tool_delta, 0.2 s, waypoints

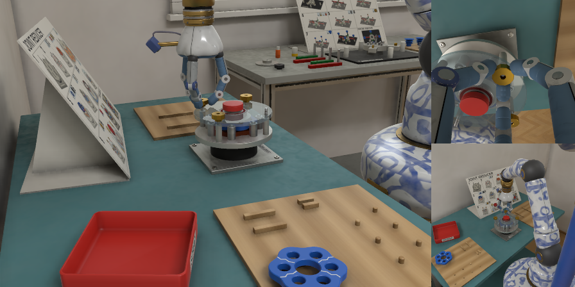R -36 248 903, -1 100 0, 32 1 95, 20, tips 0 -17 146, 15 9 146, -16 10 146. Base. Camera 361, -1 36 93, 100 3 0

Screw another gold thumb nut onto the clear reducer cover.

R500501500500500546485t500512494i485493492m512491493 B500500500
